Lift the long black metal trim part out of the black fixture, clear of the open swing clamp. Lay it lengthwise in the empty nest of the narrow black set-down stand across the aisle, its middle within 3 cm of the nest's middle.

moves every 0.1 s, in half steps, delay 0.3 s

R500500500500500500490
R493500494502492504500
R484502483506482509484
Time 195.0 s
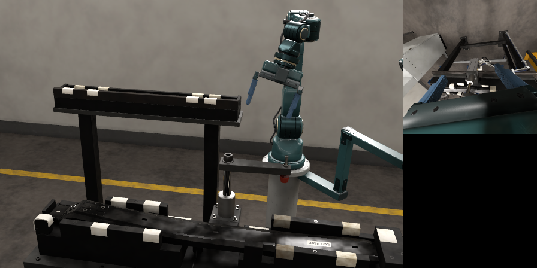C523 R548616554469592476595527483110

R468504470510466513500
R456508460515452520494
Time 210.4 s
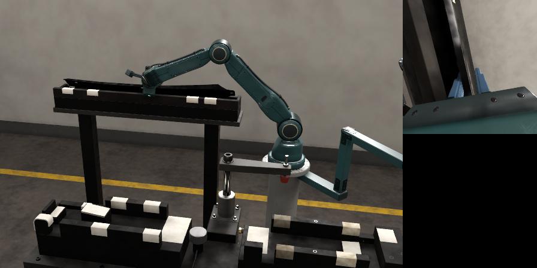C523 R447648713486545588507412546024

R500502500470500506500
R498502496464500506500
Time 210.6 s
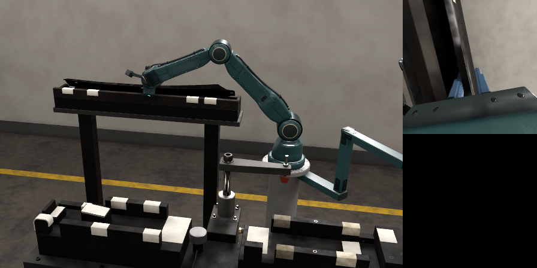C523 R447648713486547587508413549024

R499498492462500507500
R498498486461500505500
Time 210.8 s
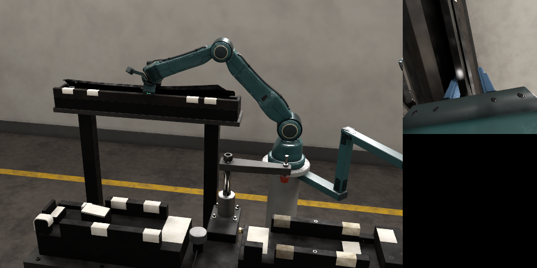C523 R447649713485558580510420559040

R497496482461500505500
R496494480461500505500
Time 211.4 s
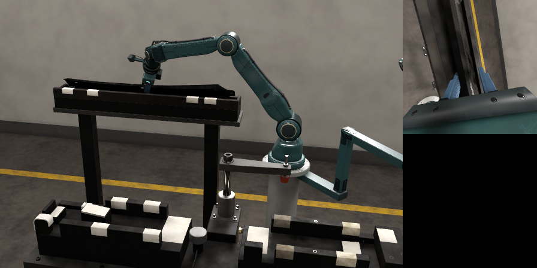C523 R446648709481581555513446583040

R500504496482500503500
R499514498488500503500
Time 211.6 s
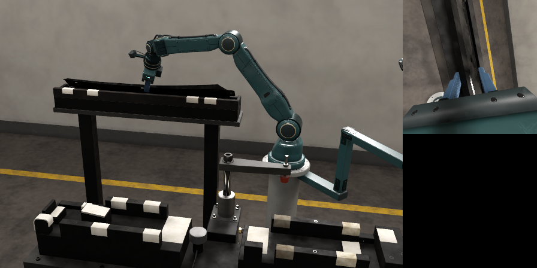C523 R446647707479587546515457589040

R500522500
R499522503
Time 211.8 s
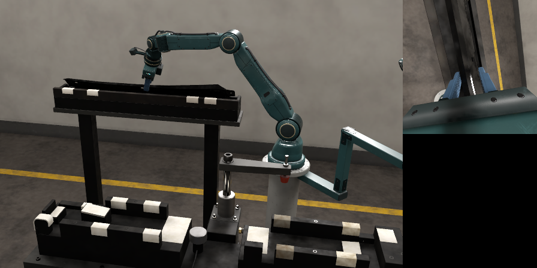C523 R446646707478589540515463592040

R497514499
hold
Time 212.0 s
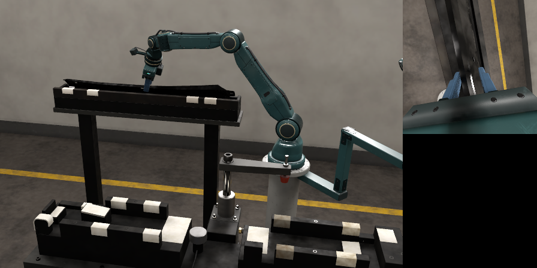C523 R446649707478590537515465593040

R501500502500500500500
hold
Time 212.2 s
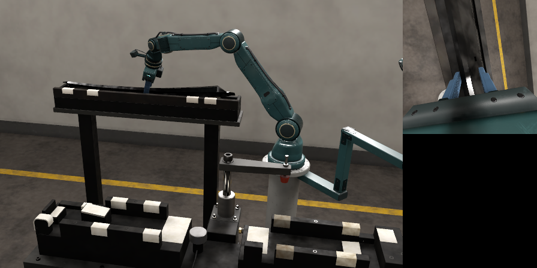C523 R446650707478590537515465593041

hold
R502492499
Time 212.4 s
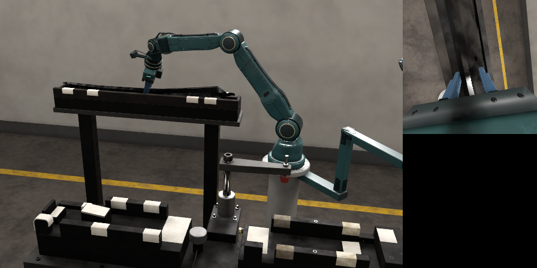C523 R446650707478590537515466593041

R502486495502500499504
R503474490504500500500
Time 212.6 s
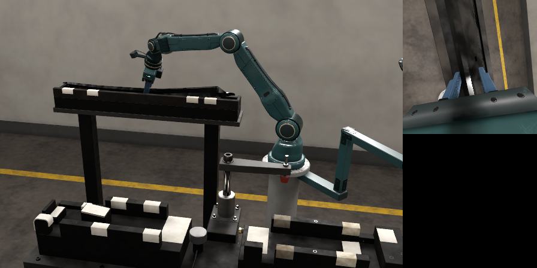C523 R446650707478590537515466593041

R505464487508498499512
R512448487513498501500
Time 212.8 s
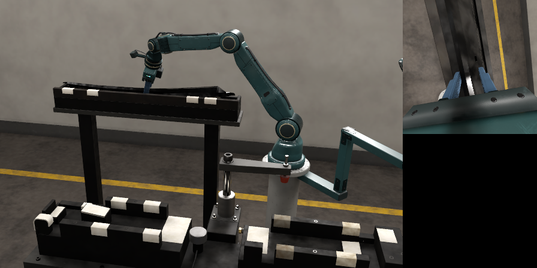C523 R446649706478590537515465593040

R520436485519496503530
R533426486519494510500
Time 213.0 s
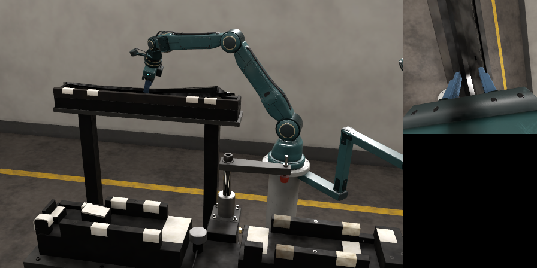C523 R447645705478589540514462591046

R547420487519492514518
R557420492517492515500
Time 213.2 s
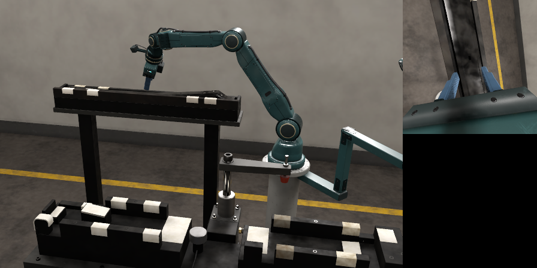C523 R449638703476586546514456589070

R558428494513492512500
R554442495510494509500
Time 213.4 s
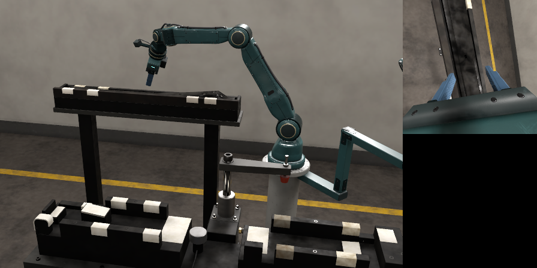C523 R452632703471582549514453587088

R543458493507496508500
R524478495
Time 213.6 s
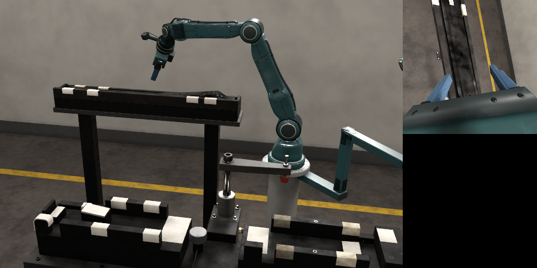C523 R458625702466578552514449585088

R509490496501498502505
R502500499
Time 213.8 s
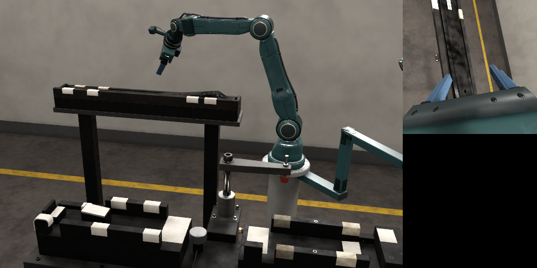C523 R463620701463575554514447584088

hold
hold
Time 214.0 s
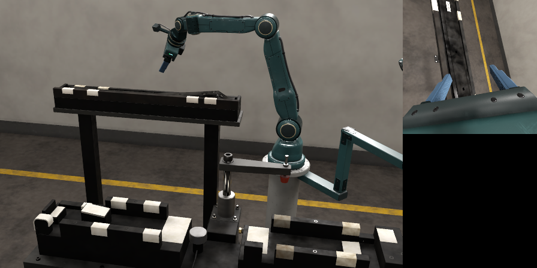C523 R464619701462575554513447584088

R500500500500500500505
R500500500500500500497
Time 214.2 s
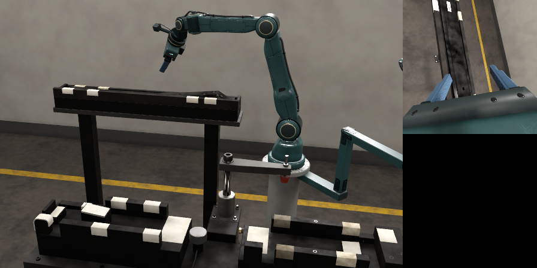C523 R464619701462575554513447584088

hold
hold
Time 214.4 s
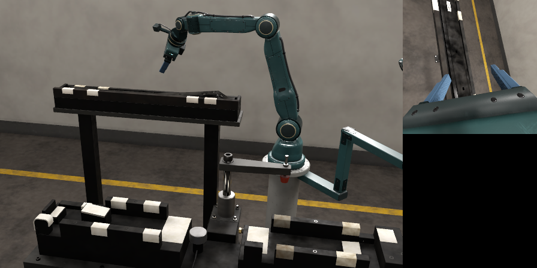C523 R464619701462575554513447584093

hold
hold
hold
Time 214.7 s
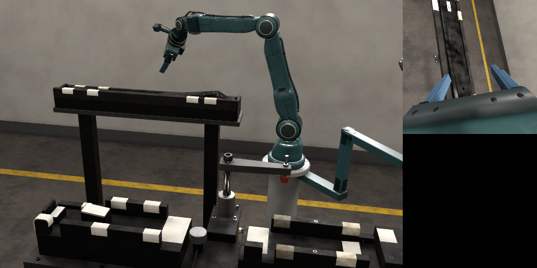C523 R464619701462575554513447584090

hold
hold
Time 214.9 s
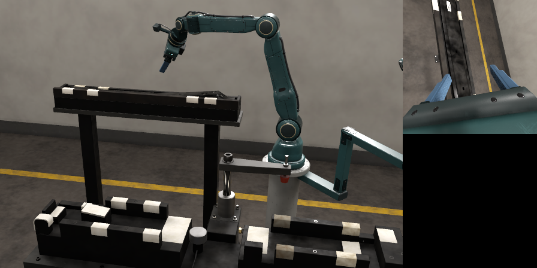C523 R464619701462575554513447584090

hold
hold
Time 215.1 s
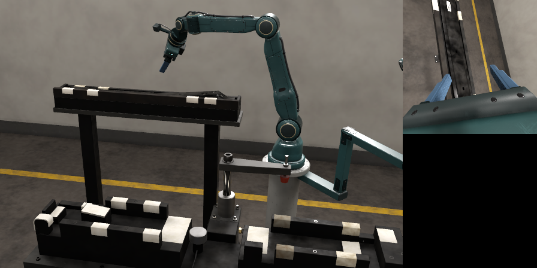C523 R464619701462575554513447584090

hold
hold
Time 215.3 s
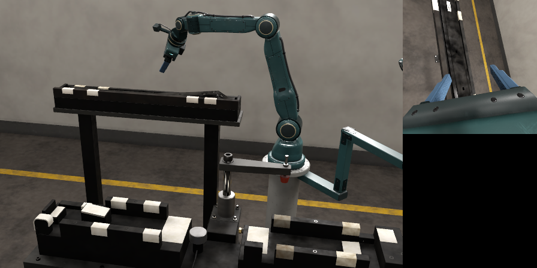C523 R464619701462575554513447584090

hold
hold
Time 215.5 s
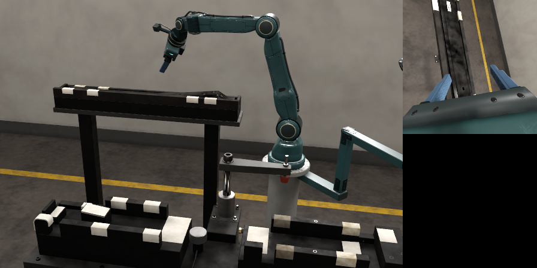C523 R464619701462575554513447584090

done
